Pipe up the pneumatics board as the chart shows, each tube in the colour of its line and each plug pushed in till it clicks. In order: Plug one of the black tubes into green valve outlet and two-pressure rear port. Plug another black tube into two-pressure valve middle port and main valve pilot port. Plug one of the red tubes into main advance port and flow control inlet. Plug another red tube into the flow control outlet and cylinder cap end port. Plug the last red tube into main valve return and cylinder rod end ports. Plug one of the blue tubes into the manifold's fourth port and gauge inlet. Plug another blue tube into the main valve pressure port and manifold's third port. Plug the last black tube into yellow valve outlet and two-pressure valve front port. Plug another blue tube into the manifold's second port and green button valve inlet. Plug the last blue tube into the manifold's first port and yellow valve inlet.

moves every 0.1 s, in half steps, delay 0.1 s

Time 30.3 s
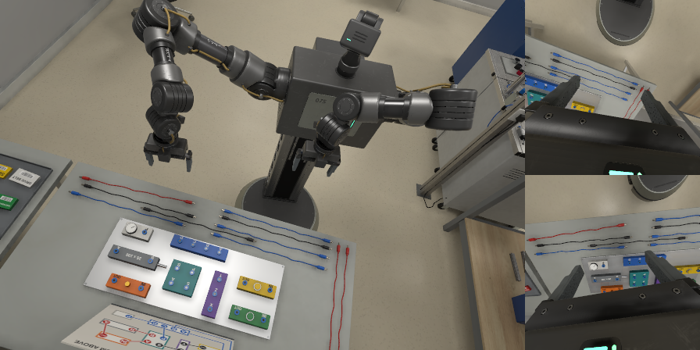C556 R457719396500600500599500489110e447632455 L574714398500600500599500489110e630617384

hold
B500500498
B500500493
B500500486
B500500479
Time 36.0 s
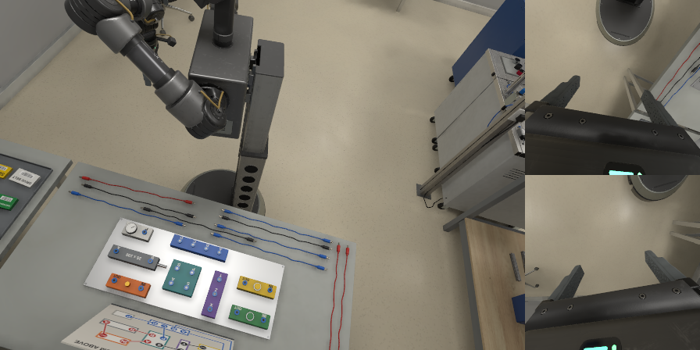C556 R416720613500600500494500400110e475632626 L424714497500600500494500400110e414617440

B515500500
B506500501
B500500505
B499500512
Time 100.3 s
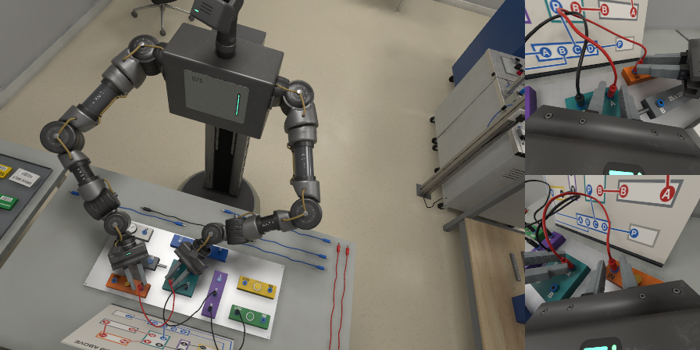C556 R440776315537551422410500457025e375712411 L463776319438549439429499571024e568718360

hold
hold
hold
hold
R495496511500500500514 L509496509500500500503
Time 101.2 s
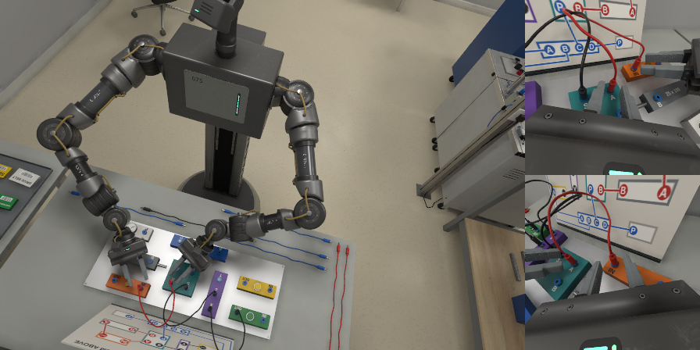C556 R439774319537551422410500457039e371712413 L467774322438549439429499571027e572716360

R531484598500490500500 L583484544513496493500
R541486606500490500500e469498532 L600494537521494488500
R547486604500490500500 L610504530528492485500
R550488604500488500500 L620510523532490482500e568432505
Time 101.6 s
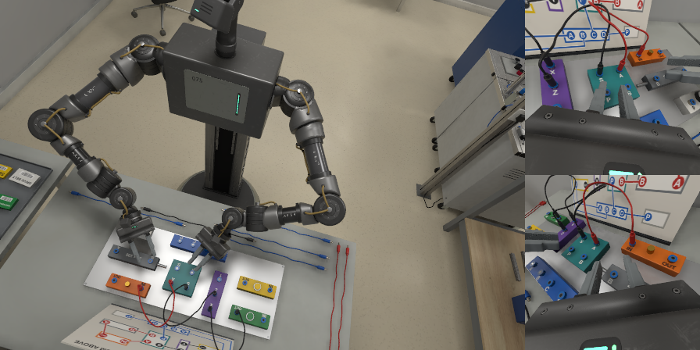C556 R444771339541551424412500452039e363711421 L483771332443557441427497568022e587711362

R550490607500488500500 L624510522535490480500
R550488607499488498500 L625510524536490479500
R551492606500488497500 L625510526536490479500
R557498604502488499500 L625510524535490480500
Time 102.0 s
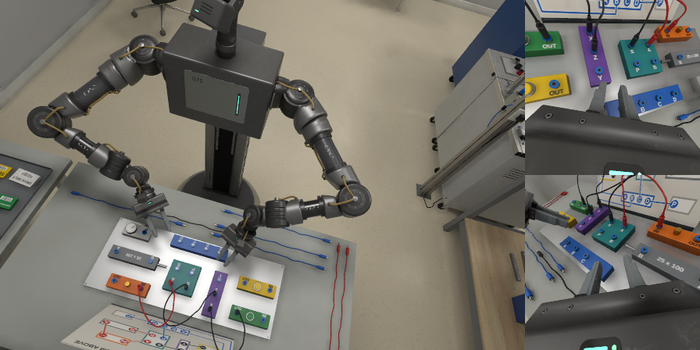C556 R454768361547551428417499445039e360714427 L508773337454576453422491562022e601698364

R563506598500488500500e516558523 L627510522535490480500
R572516591499488498500e532574521 L627510522536488479500
R577522580499488498500e546588526 L625506524536488479500
R577524573500488500500e554592530 L625506524534490478500
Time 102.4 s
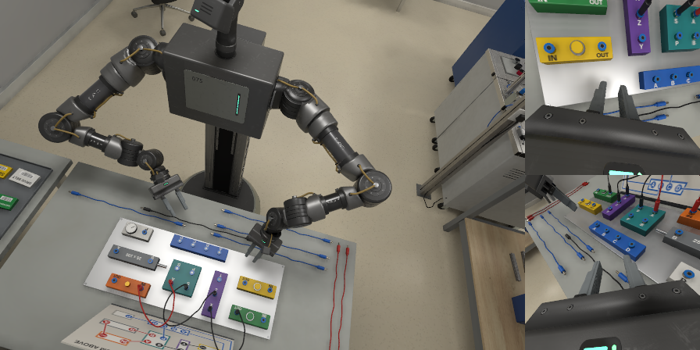C556 R469770383554551433422500437039e366731434 L536774342470592473416488552022e615687372

R571522565500490500500e556586534 L626506525534490478500
R553516550499494498500e545566529 L626506525536490479500
R533512533499496498500e531542522 L626504528536490479500
R516506516 L625502526535490480500
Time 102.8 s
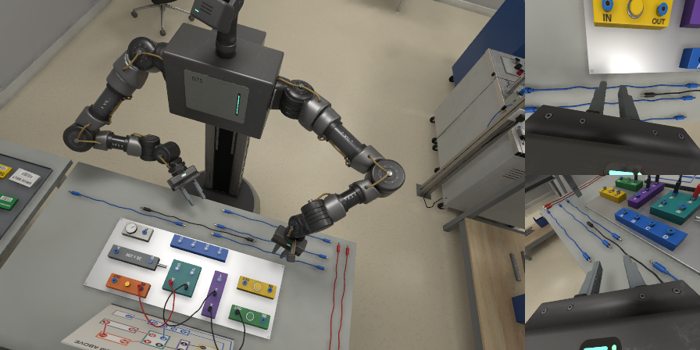C556 R481773395558550436426500433039e374743439 L559775347483598492411488545022e621684377

Re505508507 L625500526535488480500e515484514
L625500526536488479500e505486507
L622500526536490479500e494482495
L622500526535490480500e492484489
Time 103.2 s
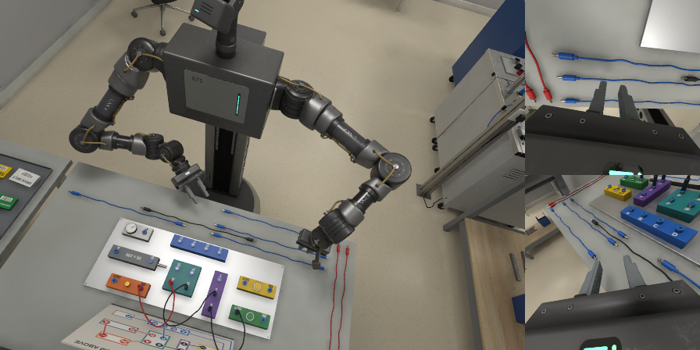C556 R483774397559550437427500432039e375746440 L587776353498598518406491534022e625680380

L621500524535490480500e483486480
L614498522532490479500e474494474
L603496520529492482500e473502473
R500500500 L577496514522494486500e473506475
